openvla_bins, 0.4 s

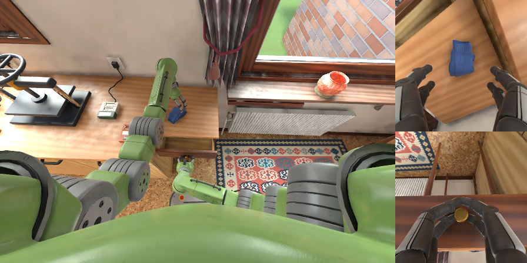R -69 177 907, 1 -26 97, -100 -2 1, 0, tips 18 -6 145, 18 4 146, -18 13 145, -18 -13 145. L -136 -163 847, 0 45 89, -81 -52 26, 110, tips 18 63 147, 18 -63 147, -18 -62 147, -18 63 147. Base. Camera 1543, 0 -45 -89

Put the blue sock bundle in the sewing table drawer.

127 147 119 128 128 128 0 128 128 128 128 128 128 128 128 128 128 128 128 128 128 128 128 128 128 224 128 128 128 128 128 128 128 128 128 128 128 128 128 128 128
